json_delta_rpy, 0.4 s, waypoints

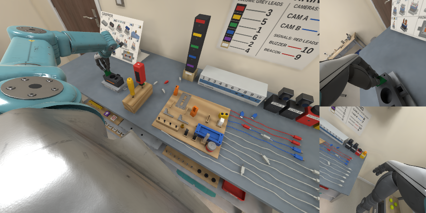R 369 -449 405, 0 0 -100, 100 0 0, 96, tips 15 -12 123, 21 106 124, 4 106 125. L 323 747 111, 2 3 -100, 34 -94 -2, 2, tips 16 -36 125, 21 -51 126, 5 -55 125. Base. Head 45 52. Camera 98 53 570, 43 43 -79, 71 -71 0

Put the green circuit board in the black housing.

{"right": {"position": {"x": -0.1, "y": 0.0, "z": 0.0}, "thumb": {"thumb_x": 0.0, "thumb_y": 0.1, "thumb_z": 0.0}}, "left": {"position": {"x": 0.0, "y": 0.0, "z": -3.8}, "rotation": {"roll": -0.1, "pitch": -0.1, "yaw": -0.1}, "grip": 0.00, "thumb": {"thumb_x": 3.2, "thumb_y": -11.7, "thumb_z": -3.2}, "index": {"index_x": -0.7, "index_y": 3.9, "index_z": -2.1}, "middle": {"middle_x": -0.3, "middle_y": 2.1, "middle_z": -0.9}}}
